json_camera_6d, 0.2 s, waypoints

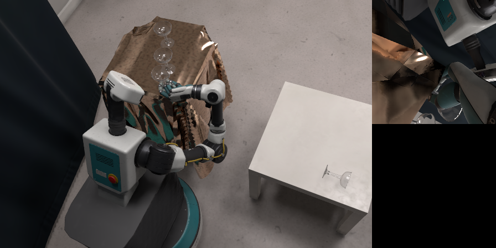R -89 -171 1517, -65 -63 43, -74 63 -21, 10, tips 15 33 124, 24 58 125, 6 58 125, -10 43 56, -22 42 51. Camera 2112, -16 -48 -86
{"arm": {"position": [-0.089, -0.171, 1.517], "rotation": [0.139, 0.455, 0.879, -0.745, 0.633, -0.210], "gripper": 0.010, "thumb": [0.015, 0.033, 0.124], "index": [0.024, 0.058, 0.125], "middle": [0.006, 0.058, 0.125], "ring": [-0.010, 0.043, 0.056], "little": [-0.022, 0.042, 0.051]}}

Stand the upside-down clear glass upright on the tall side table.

{"arm": {"position": [-0.089, -0.170, 1.518], "rotation": [0.135, 0.451, 0.883, -0.743, 0.635, -0.211], "gripper": 0.000, "thumb": [0.017, 0.049, 0.118], "index": [0.022, 0.049, 0.122], "middle": [0.006, 0.050, 0.121], "ring": [-0.010, 0.043, 0.055], "little": [-0.021, 0.040, 0.051]}}
